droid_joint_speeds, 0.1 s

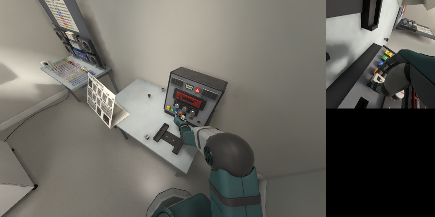R joints -75 48 109 -45 -74, 261 629 100, 74 50 -45, -57 82 -2, 18, tips 15 31 124, 21 64 125, 4 65 125. Torso joints 600. Base. Head 70 51. Camera -35 245 786, 21 59 -78, 94 -33 0

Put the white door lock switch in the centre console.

[0.00, 0.01, -0.08, 0.11, 0.06, 0.96, 0.000, 0.000, 0.000, 0.000, 0.000, 0.000, 0.000, 0.000, 0.000, 0.000, 0.000, 0.000, 0.00, 0.00, 0.00]
